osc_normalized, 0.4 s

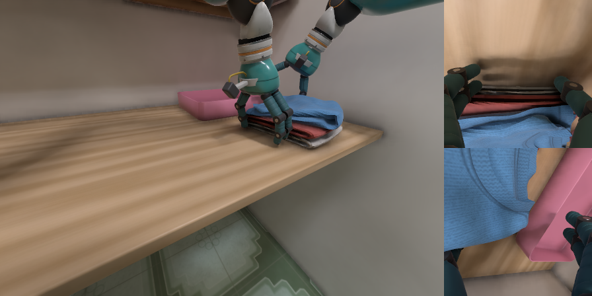R 710 -154 872, 30 42 -86, 30 81 50, 121, tips 0 -71 145, 12 67 147, -12 67 147. L 535 -77 823, 16 -21 -96, 78 63 -1, 93, tips 0 56 145, 12 -55 147, -12 -55 147. Base. Head 2 28. Camera 189 3 952, 88 3 -47, 3 -100 0

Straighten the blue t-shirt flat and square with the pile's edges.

[0.007, -0.010, 0.025, 0.000, 0.000, 0.000, -0.91, 0.000, 0.037, 0.010, 0.000, 0.000, 0.000, 0.000, 0.000, 0.000, -0.007, 0.005, -0.004, 0.000, 0.000, 0.000, -0.49, 0.000, 0.000, 0.000, 0.000, 0.000, 0.000, 0.000, 0.000, 0.000, 0.000, 0.000, 0.000, 0.000, 0.000]
